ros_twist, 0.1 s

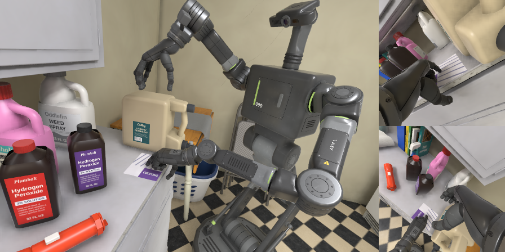R 541 -68 1226, -1 11 -99, 84 -55 -7, 70, tips 15 5 125, 21 89 126, 4 89 125, -12 90 122, -28 92 108. L 508 -79 903, 30 -30 -90, -65 63 -43, 52, tips 15 -2 124, 15 -94 126, 6 -43 73, -10 -40 65, -21 -39 59. Camera 765 478 1349, -51 -77 -38, -85 51 11

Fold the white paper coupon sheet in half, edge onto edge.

right_twist: {linear: {x: 0.000, y: 0.001, z: 0.000}, angular: {x: 0.00, y: 0.00, z: 0.00}}
right_gripper: {position: 0.070}
right_thumb: {thumb_x: 0.000, thumb_y: 0.000, thumb_z: 0.000}
right_index: {index_x: 0.000, index_y: 0.000, index_z: 0.000}
right_middle: {middle_x: 0.000, middle_y: 0.000, middle_z: 0.000}
right_ring: {ring_x: 0.000, ring_y: 0.000, ring_z: 0.000}
right_little: {little_x: 0.000, little_y: 0.000, little_z: 0.000}
left_twist: {linear: {x: 0.008, y: 0.049, z: -0.031}, angular: {x: -0.37, y: -0.42, z: 0.01}}
left_gripper: {position: 0.044}
left_thumb: {thumb_x: 0.000, thumb_y: 0.000, thumb_z: 0.000}
left_index: {index_x: 0.000, index_y: 0.000, index_z: 0.000}
left_middle: {middle_x: 0.000, middle_y: 0.000, middle_z: 0.000}
left_ring: {ring_x: 0.000, ring_y: 0.000, ring_z: 0.000}
left_little: {little_x: 0.000, little_y: 0.000, little_z: 0.000}
